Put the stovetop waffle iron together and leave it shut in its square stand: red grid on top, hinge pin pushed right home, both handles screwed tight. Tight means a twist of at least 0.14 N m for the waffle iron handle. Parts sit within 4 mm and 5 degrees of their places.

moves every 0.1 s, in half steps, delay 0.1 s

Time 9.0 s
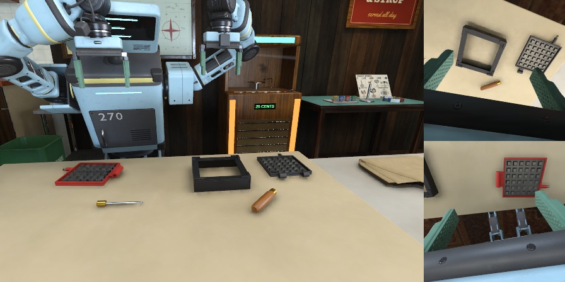C519 R422517425500600500403500478110e353496423 L506510462500600500597500523110e535484527

hold
L503502500
L507506502500500500496
L517514504
L525526504500502500494
L535538506
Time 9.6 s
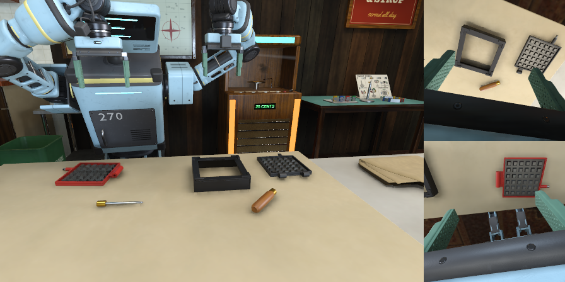C519 R422517425500600500403500478110e353496423 L508512462500600500597500523106e536485528

L545546511500502500493
L553552512500502500500
L557556511500504500494
L559562512
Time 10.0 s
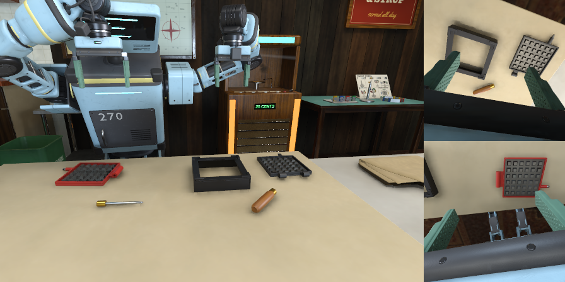C519 R422517425500600500403500478110e353496422 L518521464500600500598500521093e541496532

L561564515500502500493
L563564517499504499500
L564564515500504497493
L564562512
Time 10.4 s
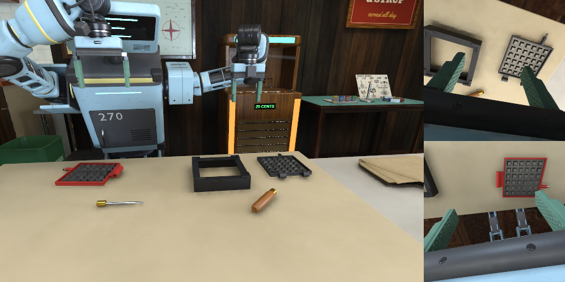C519 R422517425500600500403500478110e353496422 L531536467499600499598501518080e545512537

L562564512500502500494
L560564514500504500500
L563564514501504499493
L555552510
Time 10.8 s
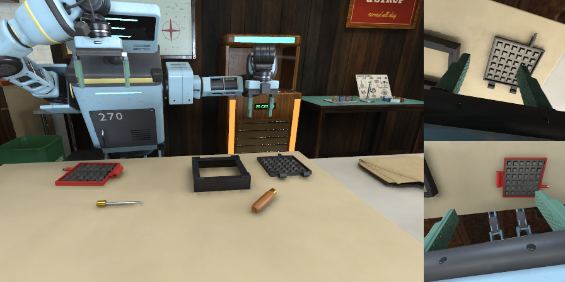C519 R422517425500600500403500478110e353496422 L545550470499600500599501516067e546528540

L535534506e497522511
L520518504e499496511
L508508501e499490508
Le500496503
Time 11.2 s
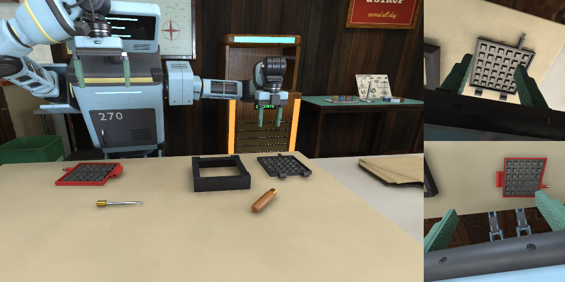C519 R423517425500600500403500478110e353495422 L554558472500600500599500515060e545533543

hold
hold
hold
hold
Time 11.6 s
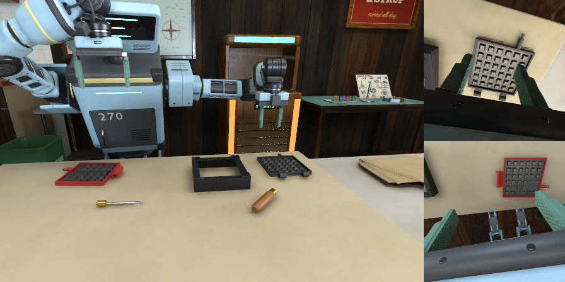C519 R422517425500600500403500478110e353495423 L554559472500600500599500515060e545532543

hold
R497500500 L497500500 B500501500
R494500500 L494500500 B500502500
R493500498 L493500498 B500503500
R492500499 L490500498 B500505500
R489500499 L487500498 B500506500
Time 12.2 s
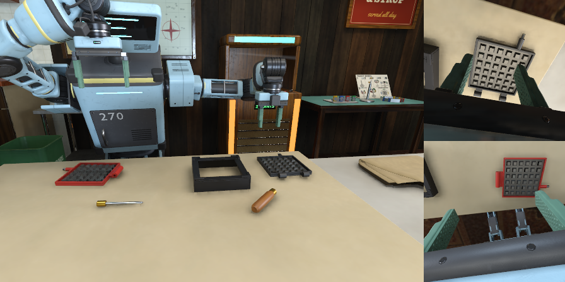C519 R422517425500600500402500478110e353496422 L554559472500600500599500515060e546532543

R487500498 L487500498 B501507500
R483500496 L485500498 B501508500
R482500495 L480500496 B500509500
R479500497 L479500497 B500510500
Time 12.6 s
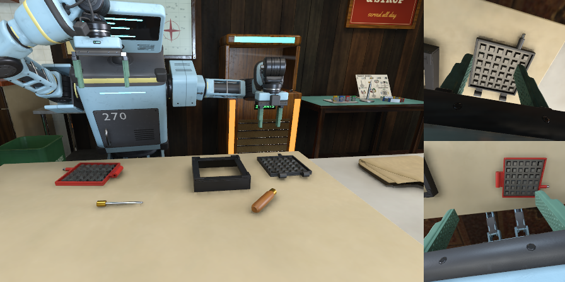C519 R422517425500600500402500478110e353496422 L554559472500600500599500515060e549532543

R476500497 L479500497 B501511500
R476500494 L476500494 B501512499
R475500493 L473502494 B501513499
R472500495 L472500495 B501514500
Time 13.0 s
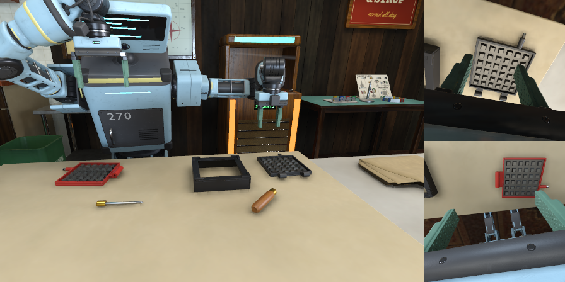C519 R422517425500600500402500478110e353497423 L553559471500600500599500515060e554531544

R470500497 L472500495 B500514500
R469500495e467496502 L469500495 B500515500
R469500495 L469500495 B501515500
R469500495 L468500494 B501516500
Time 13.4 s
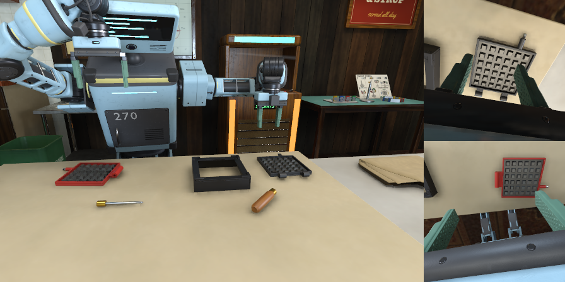C519 R421517425500600500402500478110e353498424 L553558472500600500599499515060e561529544

R468500494 L468500494 B501516500
R465500494e466500504 L466500495 B501516500
R466500495e466494506 L466500495 B501516500
R466500495e466498506 L465500494 B501517499
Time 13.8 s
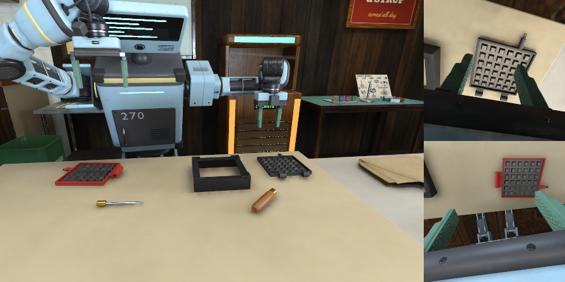C519 R421517425500600500402500478110e353498425 L553559472500600500599500515060e568526544

R468500494e468498507 L466500492 B501517499
R466500492e468500507 L468500494 B501517500
R466498495e468502507 L466500495 B500516500
R466500495e470500508 L466500495 B500516500
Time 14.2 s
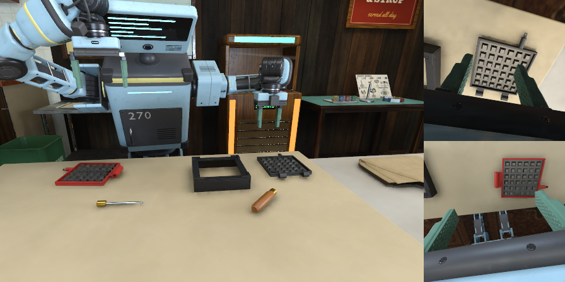C519 R421517425500600500402500478110e352498428 L553559471500600500599500515060e576522542

R468500494e471496510 L468498497 B501515500
R471500494 L471500494 B501515500
R471500494 L471502494 B501515500
R472500495e474500510 L472500495 B501514500
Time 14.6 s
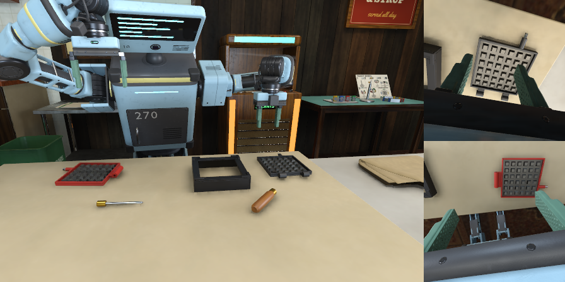C519 R421517425500600500402500478110e352498431 L552559471500600500599500515060e582517541

R475500496e474500510 L475500496 B501513500
R475500496e477498510 L475500496 B500512499
R476500497e480496510 L476498494 B500511499
R479500497 L479498497 B501510500
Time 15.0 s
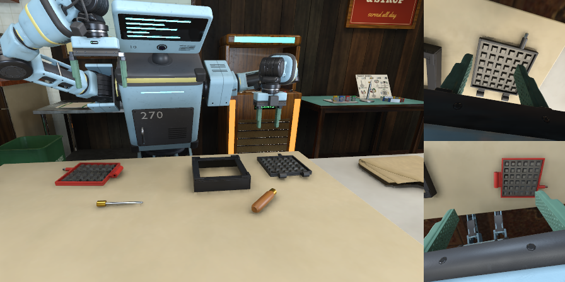C519 R421517425500600500402500478110e353498434 L552559471500600500599500514060e588513539

R480500496 L482500497 B501509500
R482500495 L483502496 B500509500
R485500498 L485500498 B500508500
R487500501e488496508 L486500499 B500506500
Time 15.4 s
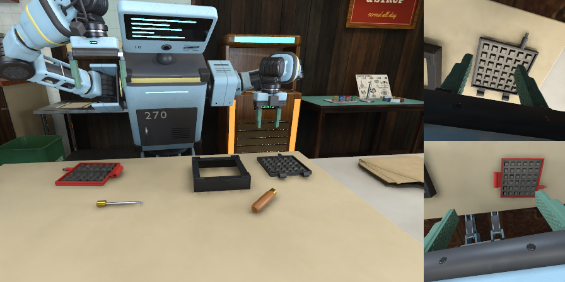C519 R420517425500600500402500478110e353498436 L552559471500600500599500514060e591509537

R490500498 L490500498 B500505500
R492500497 L493498498 B500504500
R496500498 L496500498
R497500500 L497500500 B501501500
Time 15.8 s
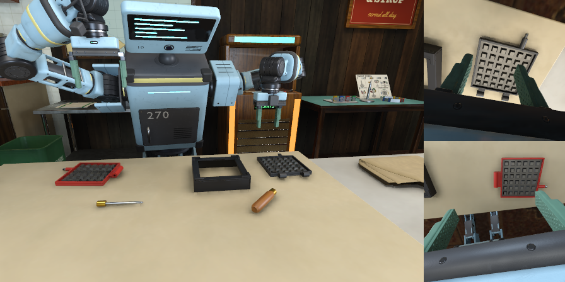C519 R420517425500600500402500478110e353498438 L552559471500600500599500515060e593508536

hold
hold
hold
hold
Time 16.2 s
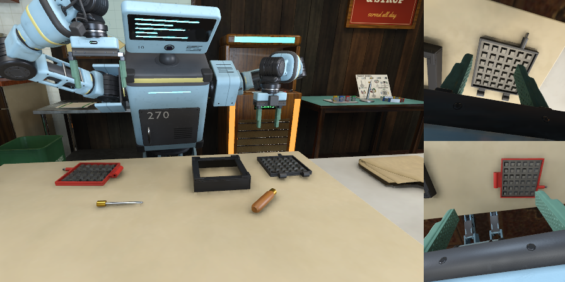C519 R420517425500600500402500478110e353498438 L552559471500600500599500514060e593507536

L507508502500500500497
L520518504
L538536509500502500495
L553550515500502500489
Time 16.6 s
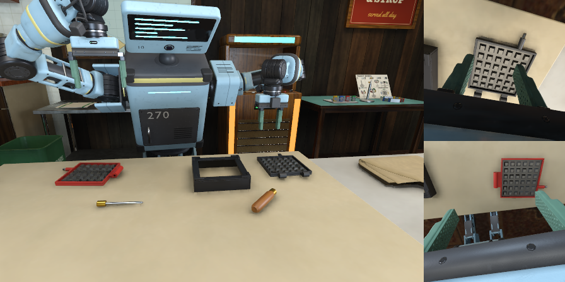C519 R420517425500600500402500478110e353498438 L554560471500600500599500514057e594510537

L557556516500502500500
L554554513
L541540510499502499500
L525524507
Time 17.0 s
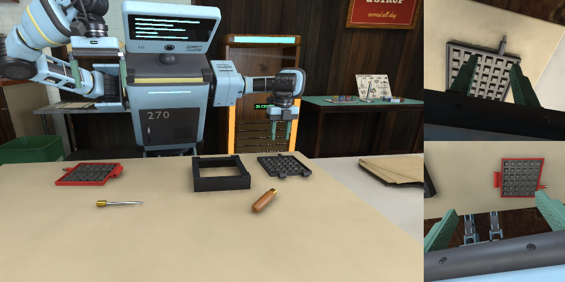C519 R420517425500600500402500478110e353498438 L567573475500600500599500513046e595524546

L511512503
L504504502500500500497
L501500499500500500497
hold
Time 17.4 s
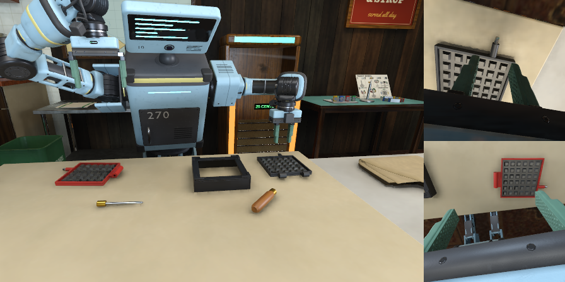C519 R420517425500600500402500478110e353498438 L570576476500600500599500512043e595529548

hold
hold
L500506503
L500518503500500500494
L500534500
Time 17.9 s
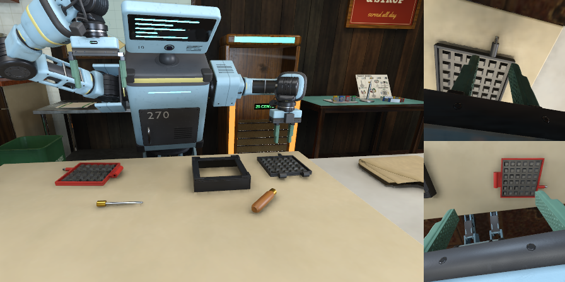C519 R420517425500600500402500478110e353498438 L570576476500600500599500512043e595529548

L501546499500500500495
L500554497
L499552499
L499536499
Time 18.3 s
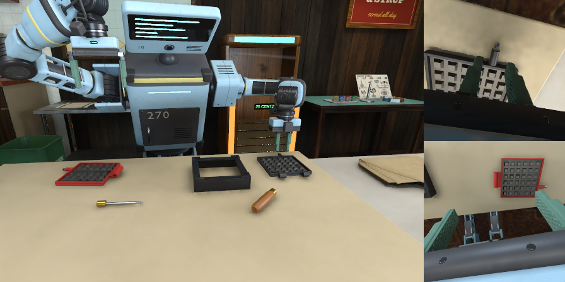C519 R420517425500600500402500478110e353498438 L570584475500600500599500512032e595530548

L499520499
L500508500
L500502500500500500497
hold
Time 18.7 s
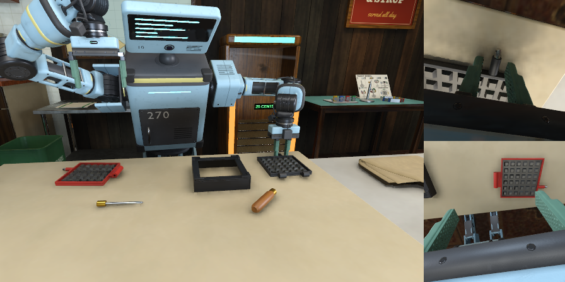C519 R420517425500600500402500478110e353498438 L569591475500600500599500512032e595530548

L500500500
hold
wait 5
L503502500
hold
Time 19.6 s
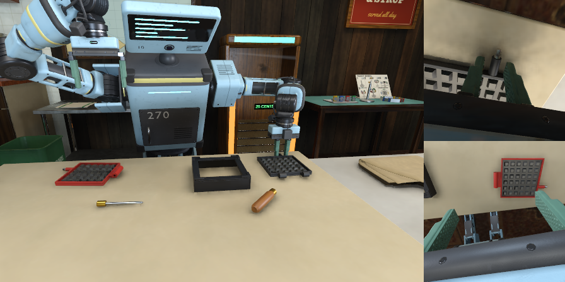C519 R420517425500600500402500478110e353498438 L569591475500600500599500512029e595530548

hold
L501502499
hold
L501502499500502500500
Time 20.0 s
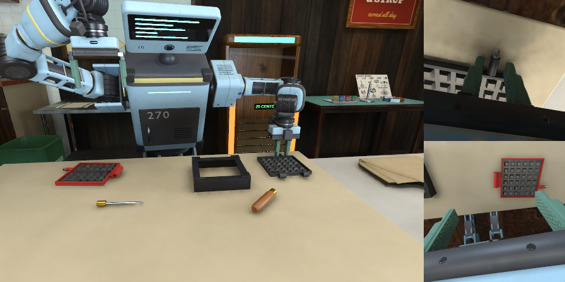C519 R420517425500600500402500478110e353498438 L570592475500600500599500512029e595530548

L500504500
hold
L500500500
hold
hold
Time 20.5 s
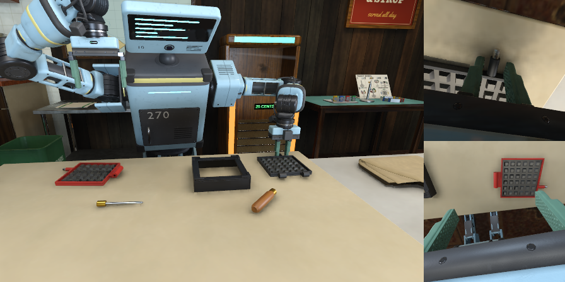C519 R420517425500600500402500478110e353498438 L570592475500600500599500511029e595530548

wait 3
L500500500500498500495
L500498500500498500471
hold
L500500500
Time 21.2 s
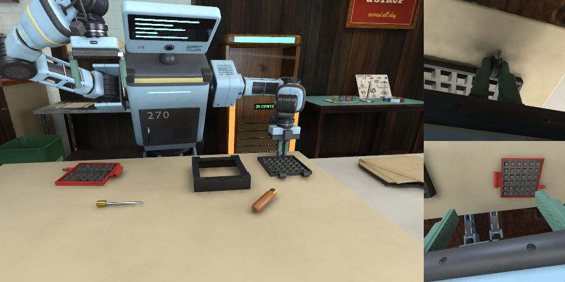C519 R420517425500600500402500478110e353498438 L570592475500600500599500512012e595530548

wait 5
L499496499
L499492499
L500486500
L501482499
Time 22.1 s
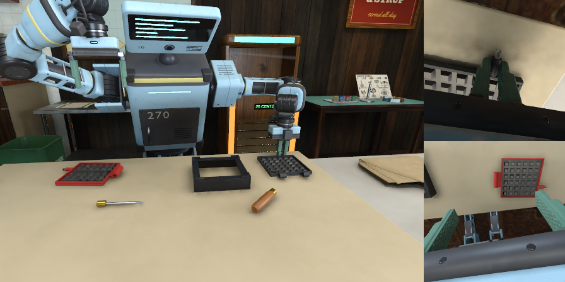C519 R420517425500600500402500478110e353498438 L570591475500600501599500512012e595529547

L501480499
L503478500
L500484500
L500488500
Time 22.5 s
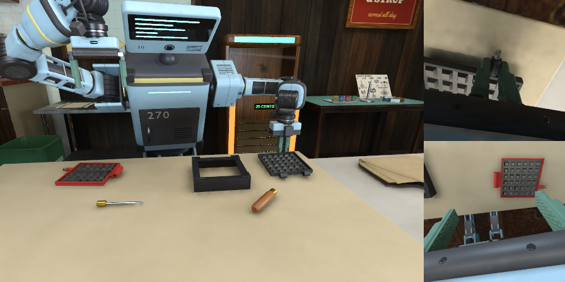C519 R420517425500600500402500478110e353498438 L570587475500600501599500512012e595530548

hold
L499494499
L499496499
hold
hold
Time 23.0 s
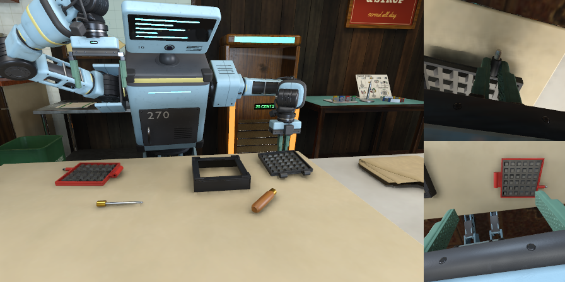C519 R420517425500600500402500478110e353498438 L570586475500600501599500512012e595530548

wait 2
L499498499
L497500500
L497504500497500500500
L500506500
L500510500
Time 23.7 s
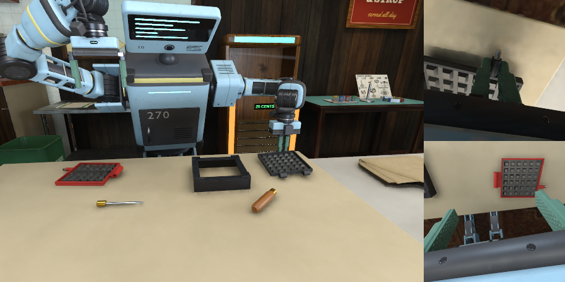C519 R420517425500600500402500478110e353498438 L570587475500600499599500512012e595531549

L500514500
L500512500
L503512500
L501510501
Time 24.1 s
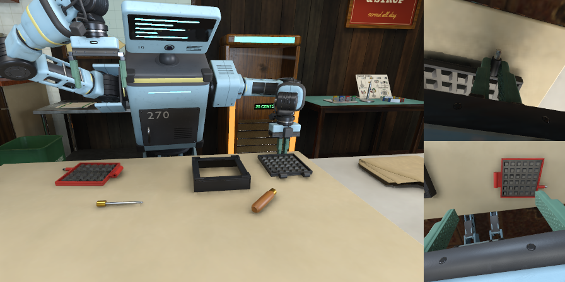C519 R420517425500600500402500478110e353498438 L570590475500600499599500512012e595531549

L500508503
hold
L499502501
hold
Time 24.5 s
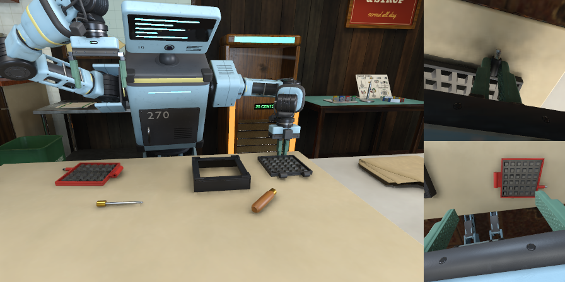C519 R420517425500600500402500478110e353498438 L570591475500600498599500512012e594532549

hold
L500502500503500500522
hold
hold
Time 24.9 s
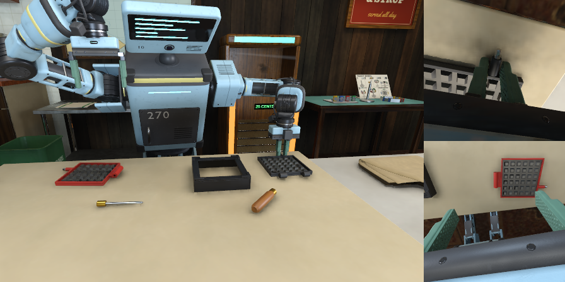C519 R420517425500600500402500478110e353498438 L570592475500600499599500512025e595531549

hold
hold
hold
L501496501
L501488501500500500510
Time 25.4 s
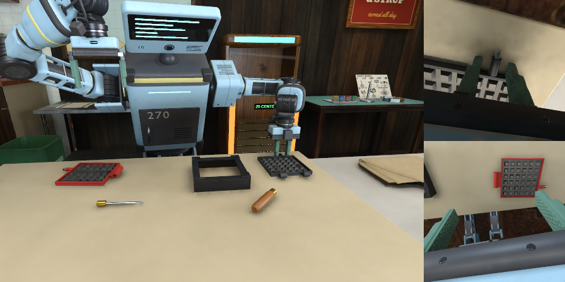C519 R420517425500600500402500478110e353498438 L570592475500600500599500512034e595530548

L500476500
L499466499500500500521
L498460494
L498458486501500501531
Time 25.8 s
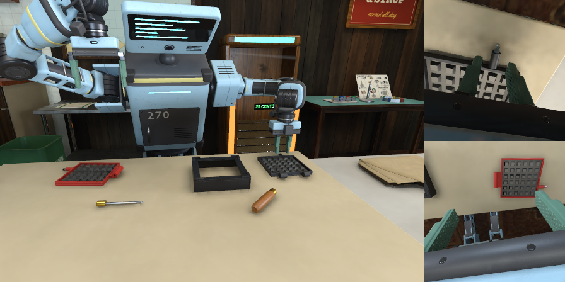C519 R420517425500600500402500478110e353498438 L570586475500600500599500512034e595531549

L497470463
L495486440500500500534
L496496432
L497502430500500500515e488432423
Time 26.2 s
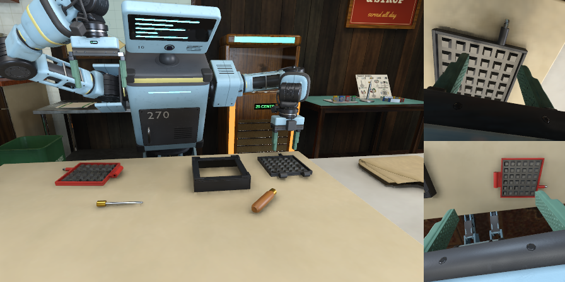C519 R420517425500600500402500478110e353498438 L569580466500600500599500512075e595517540

L496502429e483450421
L496502429499502501510
L494500427
L496500429500500500508
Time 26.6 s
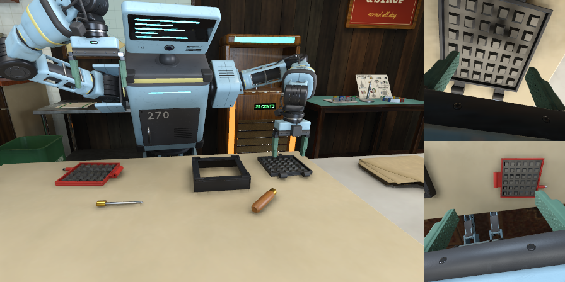C519 R420517425500600500402500478110e353498438 L569581450500600501599500511095e592504522

L494500433
L492498437499500499505
L497498449
L501500462
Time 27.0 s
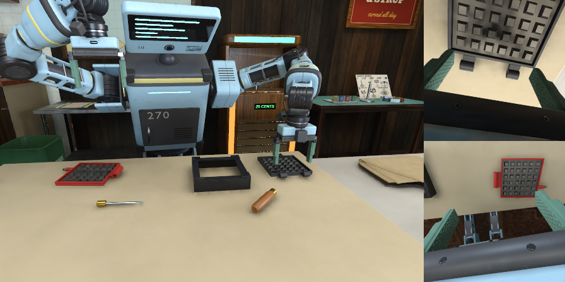C519 R420517425500600500402500478110e353498438 L567580435500600501599500511108e586500506

L503502476
L501500486
hold
hold
